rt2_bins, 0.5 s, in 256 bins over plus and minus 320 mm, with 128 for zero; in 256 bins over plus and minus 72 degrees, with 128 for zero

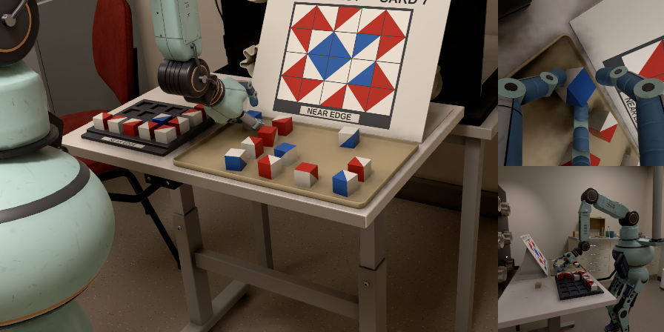R 560 1 757, 79 1 -62, 31 -86 39, 38, tips 0 -26 147, 23 13 147, -24 14 147. Base. Camera -538 -780 1312, 72 52 -45, 55 -83 -9

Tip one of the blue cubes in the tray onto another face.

0 128 128 128 128 128 128 203 128 128 128 125 127 128 128 128 128 128 128 128
